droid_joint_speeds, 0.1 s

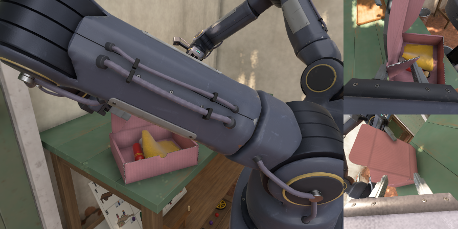R joints 21 38 8 86 37 74 -73, 501 -150 184, -4 89 -46, 67 -31 -67, 60. L joints 28 51 42 79 -4 67 -108, 521 97 149, -16 -73 -67, -92 36 -17, 48. Torso joints 529. Base. Camera 37 538 427, 53 -74 -41, -82 -58 0

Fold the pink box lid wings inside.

[0.07, -0.02, -0.03, 0.18, 0.23, 0.05, 0.41, 0.45, 0.00, 0.00, 0.00, 0.00, 0.00, 0.00, 0.00, 0.61, 0.000, 0.000, 0.000, 0.00]
